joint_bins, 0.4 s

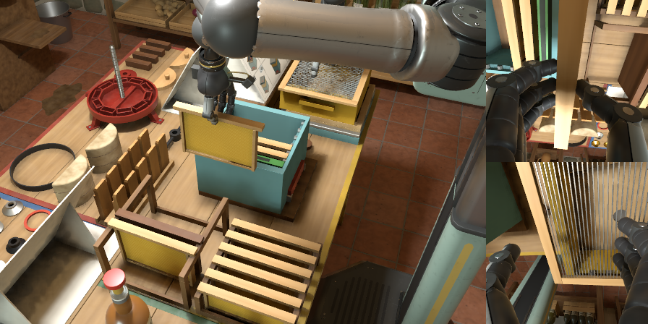R joints 93 73 -123 116 -55 -5 -136, 396 -344 244, 2 18 -98, -9 -98 -18, 110, tips 0 -65 145, 23 63 147, 0 63 147, -23 63 147. L joints 101 29 -112 97 -70 9 67, 543 138 355, 0 -5 -100, 0 100 -5, 16, tips 0 17 144, 23 -17 146, 0 -17 146, -23 -17 146. Torso joints 937. Base. Camera 135 979 1084, 27 -67 -69, -93 -37 -1

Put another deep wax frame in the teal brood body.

129 128 128 129 127 128 128 222 128 128 128 128 128 128 128 128 128 128 128 128 121 79 141 119 125 125 170 2 128 128 128 128 128 128 128 128 128 128 128 128 127 128 128 128
